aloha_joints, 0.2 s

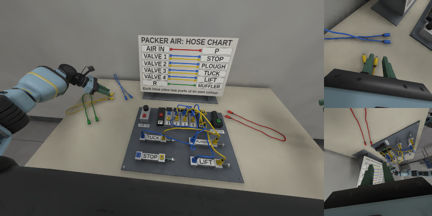R joints 102 84 -70 75 134 -88 -77, 464 -519 251, 26 70 -67, -94 34 0, 25. L joints 97 46 -83 42 127 -68 99, 658 395 66, 28 -59 -76, -90 -43 0, 26. Torso joints 436. Base. Head 5 50. Camera 175 7 523, 64 6 -76, 9 -100 0
[1.701, 0.795, -1.448, 0.733, 2.218, -1.179, 1.732, 0.23, 1.774, 1.473, -1.214, 1.303, 2.331, -1.539, -1.348, 0.23, 0.436, 0.000, 0.000, 0.000, 0.094, 0.870]

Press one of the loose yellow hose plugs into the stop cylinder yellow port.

[1.699, 0.786, -1.463, 0.717, 2.234, -1.168, 1.714, 0.23, 1.775, 1.472, -1.214, 1.302, 2.332, -1.540, -1.348, 0.23, 0.436, 0.000, 0.000, 0.000, 0.094, 0.870]
